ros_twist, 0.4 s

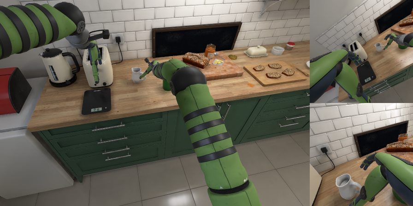R 957 -150 120, 54 48 -69, 75 -65 14, 106, tips 15 -20 143, 23 101 144, 6 101 144. L 651 91 354, 0 0 -100, -100 0 0, 118, tips 15 27 141, 23 -110 144, 6 -110 144. Camera 55 -17 722, 70 -15 -70, -21 -98 0

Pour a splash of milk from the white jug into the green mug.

right_twist: {linear: {x: 0.022, y: 0.028, z: -0.014}, angular: {x: 0.09, y: -0.07, z: -0.09}}
right_gripper: {position: 0.106}
right_thumb: {thumb_x: 0.000, thumb_y: 0.000, thumb_z: 0.000}
right_index: {index_x: 0.000, index_y: 0.000, index_z: 0.000}
right_middle: {middle_x: 0.000, middle_y: 0.000, middle_z: 0.000}
left_twist: {linear: {x: 0.000, y: 0.001, z: 0.000}, angular: {x: 0.00, y: 0.00, z: 0.00}}
left_gripper: {position: 0.118}
left_thumb: {thumb_x: 0.000, thumb_y: 0.000, thumb_z: 0.000}
left_index: {index_x: 0.000, index_y: 0.000, index_z: 0.000}
left_middle: {middle_x: 0.000, middle_y: 0.000, middle_z: 0.000}
